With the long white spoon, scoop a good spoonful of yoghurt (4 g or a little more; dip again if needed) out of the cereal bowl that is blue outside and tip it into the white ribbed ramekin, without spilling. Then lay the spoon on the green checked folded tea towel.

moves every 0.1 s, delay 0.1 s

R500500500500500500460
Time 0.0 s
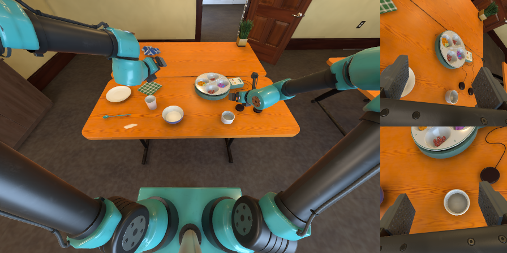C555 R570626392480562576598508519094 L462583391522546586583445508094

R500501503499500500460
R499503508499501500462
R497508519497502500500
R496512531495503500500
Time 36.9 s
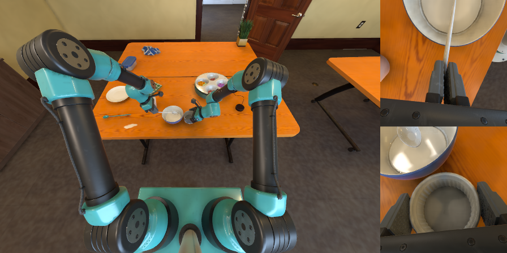C555 R499679398422558526531500595089 L445661394530595504513499401006

L503495501499500516500
L504500501499500513500
L505506500
L506511500
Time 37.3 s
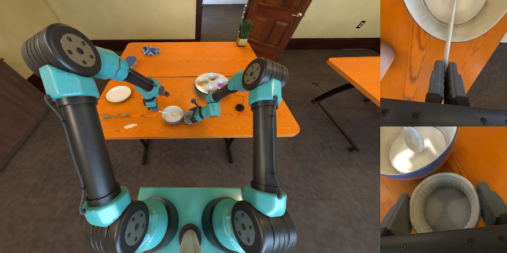C555 R499679398422558526531500595089 L446659394506600501514500401006

L505512500500500498500
L505511501500500497500
L504507501501500496500
L503504501501500495500
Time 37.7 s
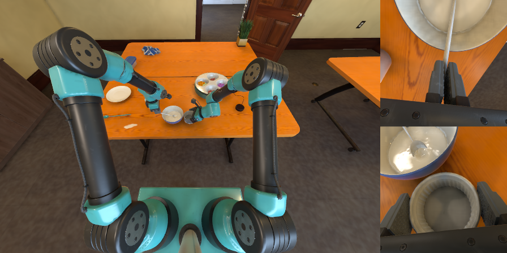C555 R499679398422558526531500595089 L448663395507600501514500401006

L502503500501500494500
L503503500501500494500
L503502500501500494500
L502502500500500495500
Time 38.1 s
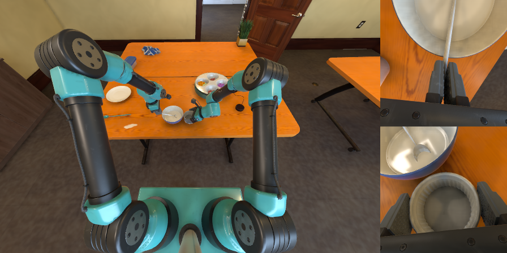C555 R499679398422558526531500595089 L450665395515599503514501401006

L501502500500500496500
L501501500500500497500
hold
hold
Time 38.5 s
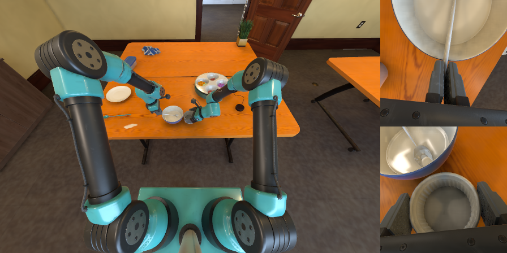C555 R499679398422558526531500595089 L450666395521598503514500401006

L500500500500500499500
L500501500501500498500
L500501501501500496500
L501500500501500495500
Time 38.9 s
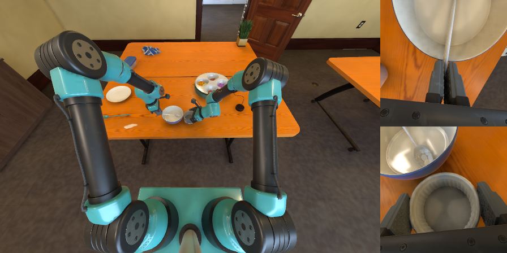C555 R499679398422558526531500595089 L450666395523597503514500401006

L500501500501500493500
L499501500501500492500
L499501500501500491500
L500500500501500491500
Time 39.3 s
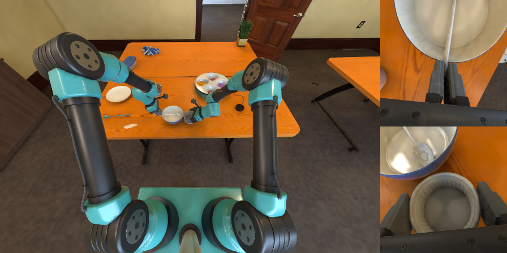C555 R499679398422558526531500595089 L450666395532595505514500401006

L499500500501500491500
L499499500501500490500
L500499500501500489500
L499498500501500490500
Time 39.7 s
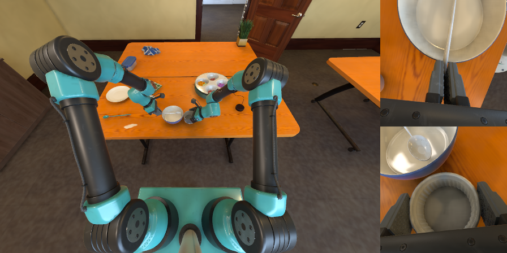C555 R499679398422558526531500595089 L450666395545589506514500401006

L500498500501500492500
L500498500501500495500
hold
L500500500500500499500
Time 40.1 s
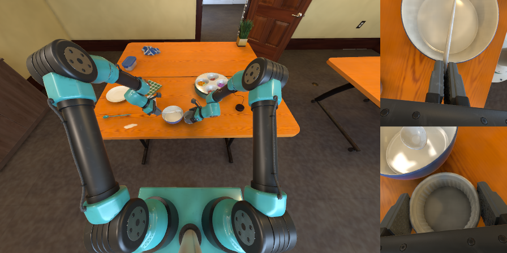C555 R499679398422558526531500595089 L450666395555583508513500401006

hold
hold
L498498499499500503500
L496496499499500507500
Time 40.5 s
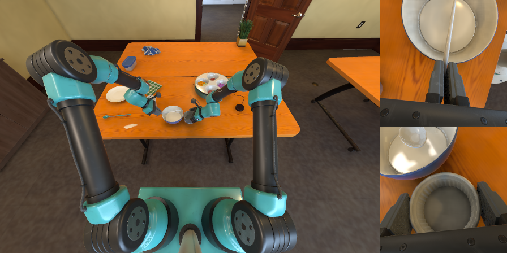C555 R499679398422558526531500595089 L450666395556583508514500401006

L494493499498500513500
L493491499498500518500
L494490499498500520500
L495490500497500520500
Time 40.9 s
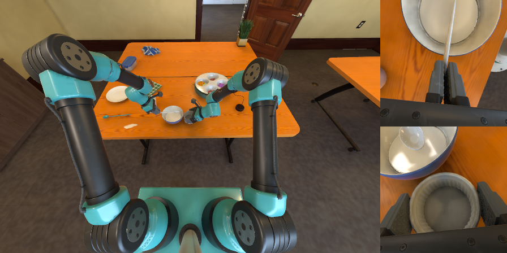C555 R499679398422558526531500595089 L448663394540591505513500401006

L496490500497500520500
L498491500498500519500
L500496500499500515500
L503503500499500510500
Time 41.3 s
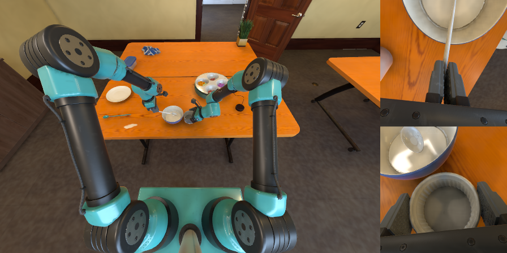C555 R499679398422558526531500595089 L446659394513599502514500401006

L504509501
L505512501
L504511500
L503507500
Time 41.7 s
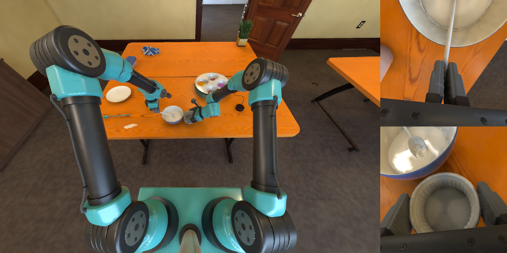C555 R499679398422558526531500595089 L448662395505600501514500401006

hold
hold
hold
L500488500
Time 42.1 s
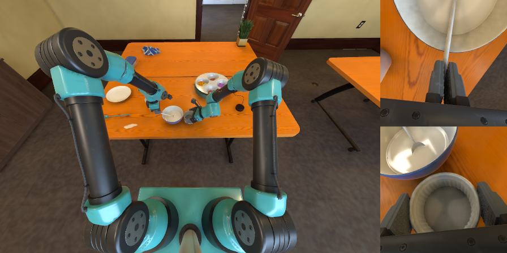C555 R499679398422558526531500595089 L448663395505600501514500401006

L500478500
L500483500
hold
hold
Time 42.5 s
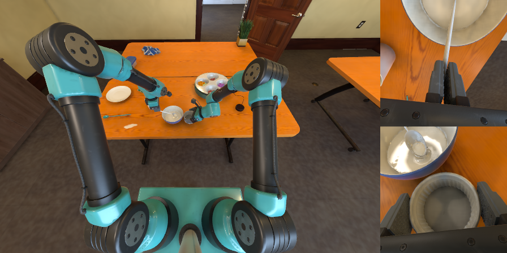C555 R499679398422558526531500595089 L448657395505600501514500401006

L500500500
L500498500
L500490500
L500481500
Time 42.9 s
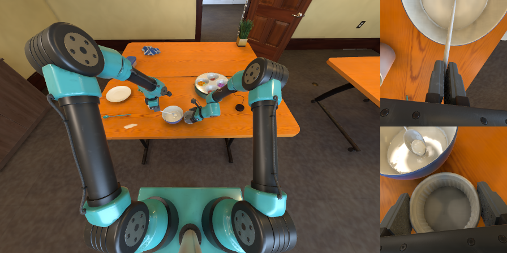C555 R499679398422558526531500595089 L448657395505600501514500401006

L500477501
L500480500
L500488500
hold
